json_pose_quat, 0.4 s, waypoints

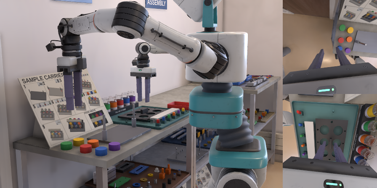R 431 -369 94, 0 1 -100, 94 -35 -1, 35. L 494 290 197, 0 0 -100, 0 -100 0, 53. Base. Camera -61 1422 446, 27 -95 -17, -96 -27 -2
{"right": {"position": [0.431, -0.369, 0.094], "rotation": [0.005, -0.821, -0.571, -0.001], "gripper": 0.035}, "left": {"position": [0.494, 0.290, 0.197], "rotation": [0.002, 1.000, 0.000, 0.000], "gripper": 0.053}, "base": [0.000, 0.000, 0.000]}

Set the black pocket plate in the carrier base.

{"right": {"position": [0.432, -0.384, 0.069], "rotation": [0.000, -0.793, -0.609, 0.002]}, "left": {"rotation": [0.001, 1.000, 0.000, -0.001]}}
